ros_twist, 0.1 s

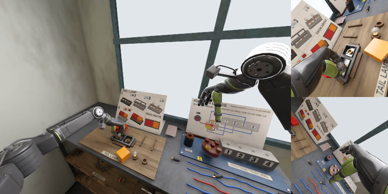R 455 -262 344, 0 0 -100, 100 0 0, 96, tips 15 -12 123, 21 106 124, 4 106 125, -13 107 122, -28 104 102. L 617 173 57, 0 0 -100, -46 89 0, 15, tips 22 -32 124, 20 -63 126, 3 -61 125, -13 -56 122, -28 -58 109. Base. Camera 116 -2 556, 91 -1 -41, -1 -100 0

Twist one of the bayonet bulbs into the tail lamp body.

right_twist: {linear: {x: 0.000, y: 0.000, z: 0.000}, angular: {x: 0.00, y: 0.00, z: 0.00}}
right_gripper: {position: 0.096}
right_thumb: {thumb_x: 0.000, thumb_y: 0.000, thumb_z: 0.000}
right_index: {index_x: 0.000, index_y: 0.000, index_z: 0.000}
right_middle: {middle_x: 0.000, middle_y: 0.000, middle_z: 0.000}
right_ring: {ring_x: 0.000, ring_y: 0.000, ring_z: 0.000}
right_little: {little_x: 0.000, little_y: 0.000, little_z: 0.000}
left_twist: {linear: {x: 0.000, y: 0.000, z: 0.000}, angular: {x: 0.00, y: 0.00, z: 0.00}}
left_gripper: {position: 0.021}
left_thumb: {thumb_x: 0.002, thumb_y: 0.024, thumb_z: 0.001}
left_index: {index_x: 0.000, index_y: -0.022, index_z: 0.001}
left_middle: {middle_x: -0.002, middle_y: -0.020, middle_z: 0.001}
left_ring: {ring_x: 0.000, ring_y: -0.026, ring_z: 0.000}
left_little: {little_x: 0.000, little_y: -0.026, little_z: 0.000}
cmd_vel: {linear: {x: 0.000, y: 0.000}, angular: {z: 0.00}}
